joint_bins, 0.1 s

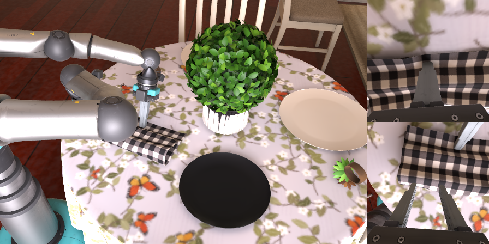R joints 93 43 -107 136 -113 72 67, 313 -66 85, 22 12 -97, 50 -87 0, 46. L joints 79 -12 -106 23 -63 84 61, 452 -74 16, -30 -17 -94, 50 -87 0, 0. Torso joints 180. Camera 80 -823 821, 42 58 -69, 81 -59 0

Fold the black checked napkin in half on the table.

121 124 125 126 118 127 133 147 128 128 128 128 128 128 128 1 128
